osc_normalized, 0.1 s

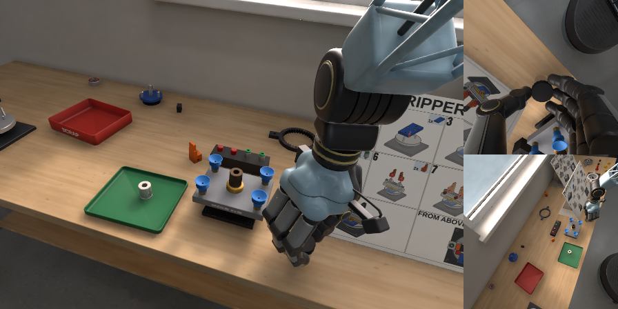R 620 -148 64, 0 1 -100, -66 76 1, 38, tips 0 -29 176, 30 21 177, 0 32 180, -30 21 177. Camera 283 -93 473, 77 19 -61, 29 -96 6

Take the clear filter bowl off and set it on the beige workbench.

[0.000, 0.000, 0.000, 0.000, 0.000, 0.000, 0.69, 0.000, -0.031, 0.006, 0.000, 0.000, 0.000, 0.000, 0.050, 0.013, 0.000, 0.000, 0.000]
